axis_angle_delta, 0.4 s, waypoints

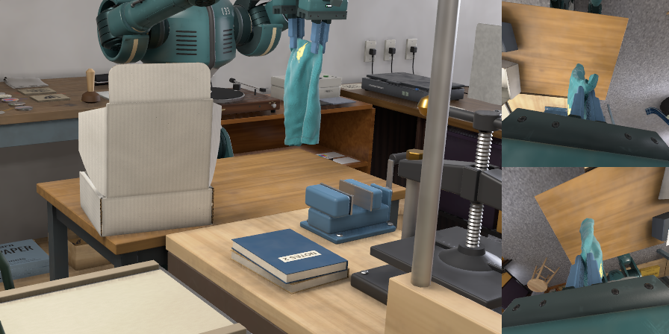R 483 99 329, -11 1 -99, -12 -99 0, 8. L 382 110 328, 10 -1 -99, 13 99 0, 6. Base. Camera 1969 -1110 561, -79 55 -27, 56 83 4

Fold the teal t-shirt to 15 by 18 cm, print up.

right position: 0.1 2.5 -0.3; rotation: 0.99 -0.13 -0.01 4.4; gripper: 0.7
left position: 0.2 2.4 -0.3; rotation: 1.00 -0.07 -0.01 4.2; gripper: 0.5
base: 0.0 0.0 0.0
